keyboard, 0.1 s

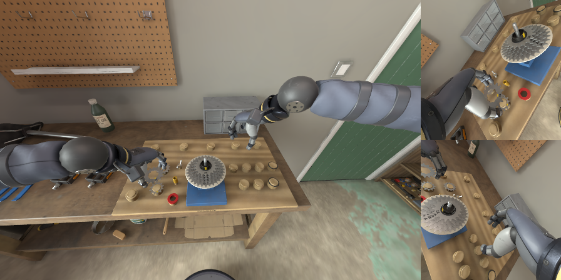R 105 317 360, -1 100 1, -60 -1 80, 53, tips 15 13 124, 24 81 125, 6 81 125, -10 40 66, -21 39 59. L -190 400 283, -1 100 2, -42 2 -91, 67, tips 15 -5 124, 24 -86 125, 6 -87 126, -10 -40 62, -21 -40 56. Base. Camera 541, 0 66 75, 100 0 0

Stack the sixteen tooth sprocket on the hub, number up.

R> d15 f1 w6 q1 L> d20 r15 w2 e4 x15
